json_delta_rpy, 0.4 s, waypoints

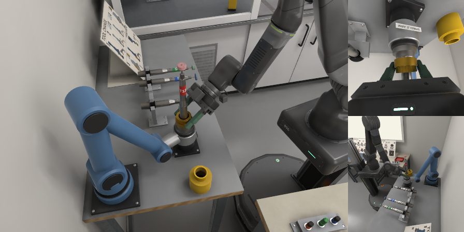R 544 -186 159, 80 14 -58, -17 99 0, 58. Camera 728 300 758, -20 -64 -75, -93 36 -6

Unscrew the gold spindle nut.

{"arm": {"position": {"x": 2.0, "y": 1.7, "z": 2.1}, "rotation": {"roll": -0.2, "pitch": -1.1, "yaw": 30.9}, "grip": 0.44}}
